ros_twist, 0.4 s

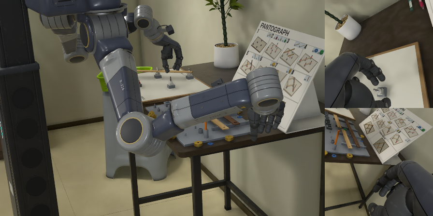R 354 -472 129, 6 30 -95, 70 66 26, 20, tips 15 30 124, 21 64 126, 4 64 125, -12 65 122, -28 67 109. L 500 266 109, 0 2 -100, -95 -32 0, 30, tips 16 -24 124, 24 -70 126, 6 -69 125, -10 -41 66, -21 -39 60. Base. Camera -366 -1489 629, 40 86 -33, 90 -44 -6

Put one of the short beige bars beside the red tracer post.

right_twist: {linear: {x: 0.000, y: -0.001, z: 0.000}, angular: {x: 0.00, y: 0.00, z: 0.00}}
right_gripper: {position: 0.020}
right_thumb: {thumb_x: 0.000, thumb_y: 0.000, thumb_z: 0.000}
right_index: {index_x: 0.000, index_y: 0.000, index_z: 0.000}
right_middle: {middle_x: 0.000, middle_y: 0.000, middle_z: 0.000}
right_ring: {ring_x: 0.000, ring_y: 0.000, ring_z: 0.000}
right_little: {little_x: 0.000, little_y: 0.000, little_z: 0.000}
left_twist: {linear: {x: -0.044, y: -0.227, z: -0.004}, angular: {x: -0.02, y: 0.00, z: -0.49}}
left_gripper: {position: 0.031}
left_thumb: {thumb_x: 0.000, thumb_y: 0.000, thumb_z: 0.000}
left_index: {index_x: 0.000, index_y: 0.000, index_z: 0.000}
left_middle: {middle_x: 0.000, middle_y: 0.000, middle_z: 0.000}
left_ring: {ring_x: 0.000, ring_y: 0.000, ring_z: 0.000}
left_little: {little_x: 0.000, little_y: 0.000, little_z: 0.000}
cmd_vel: {linear: {x: 0.000, y: 0.000}, angular: {z: 0.000}}
